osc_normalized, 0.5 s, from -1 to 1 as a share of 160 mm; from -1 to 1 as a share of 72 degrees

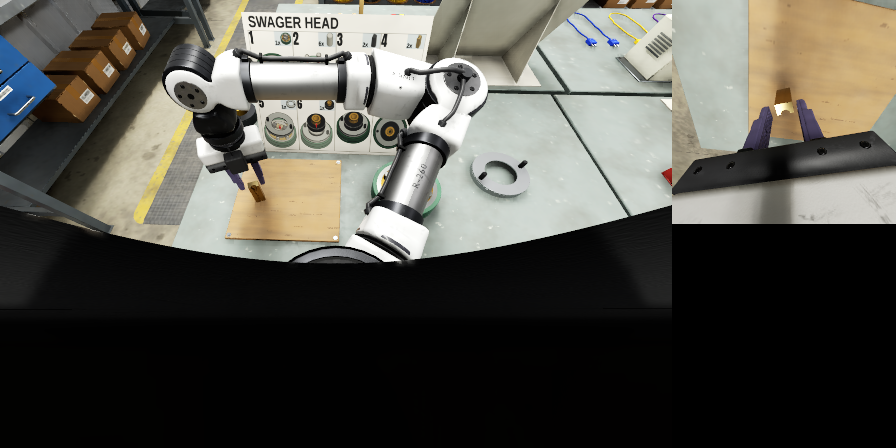R 552 194 73, 0 0 -100, 35 -94 0, 35. Base. Head 0 63. Camera 233 0 484, 45 0 -89, 0 -100 0

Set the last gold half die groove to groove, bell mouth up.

[-0.001, -0.004, -0.054, 0.000, 0.000, 0.000, 0.36, 0.000, 0.000, 0.000, 0.000, 0.000]
